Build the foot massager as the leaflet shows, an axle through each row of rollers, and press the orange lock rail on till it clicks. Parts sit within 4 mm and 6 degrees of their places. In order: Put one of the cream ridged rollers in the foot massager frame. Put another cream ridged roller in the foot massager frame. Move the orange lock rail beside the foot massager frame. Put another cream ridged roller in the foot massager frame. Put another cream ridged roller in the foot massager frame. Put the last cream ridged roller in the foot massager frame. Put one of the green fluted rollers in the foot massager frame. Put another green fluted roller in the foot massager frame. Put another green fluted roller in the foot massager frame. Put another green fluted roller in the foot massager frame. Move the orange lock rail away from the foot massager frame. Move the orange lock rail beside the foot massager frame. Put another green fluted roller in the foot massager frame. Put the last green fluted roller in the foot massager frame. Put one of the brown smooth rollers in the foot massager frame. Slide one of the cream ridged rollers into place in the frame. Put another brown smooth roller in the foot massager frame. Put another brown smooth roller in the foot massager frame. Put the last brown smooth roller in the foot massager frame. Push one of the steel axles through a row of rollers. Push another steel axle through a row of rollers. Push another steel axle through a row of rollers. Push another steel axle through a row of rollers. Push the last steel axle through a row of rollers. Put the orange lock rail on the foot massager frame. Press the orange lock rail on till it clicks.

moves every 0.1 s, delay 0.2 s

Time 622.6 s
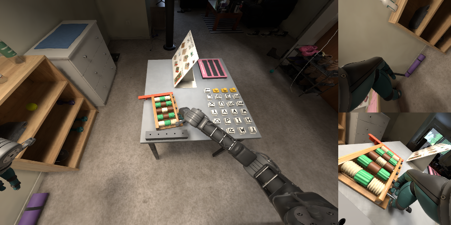C557 R524659338502600500480500598018t515530625i523563626m506563625r490540565e600630262 L351623245502587451600502507021t515479624i515428625m507456574r490459566e373561182 E480557

R520501504500501502500e518493495
R524501504500501502500m500502500
R526500504
R527499505
R526500505
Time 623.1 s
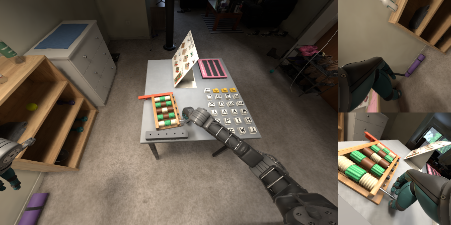C557 R531660340500600500481500598024t514527625i523566626m506566625r490540566e607628260 L351623245502587451600502507021t515479624i515428625m507456574r490459566e373561182 E480557

R526500506
R523500505
R518500503t501507500i500495500m500495500
R510501499
R505501496i500494500m500495500
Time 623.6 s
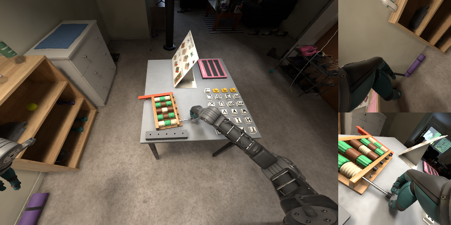C557 R544660342500600500481500598024t514527625i523566626m506567625r490540566e616624257 L351623245502587451600502507021t515479624i515428625m507456574r490459566e373561182 E480557

R501500496i500499500m500499500
Rt500506498i500497499m500497499r500500499
Rt499501500i500499500m500499500r500500501
Rt500504499i500497499m500498499r501500500
Rt500502500i500496500m500496500r500500501
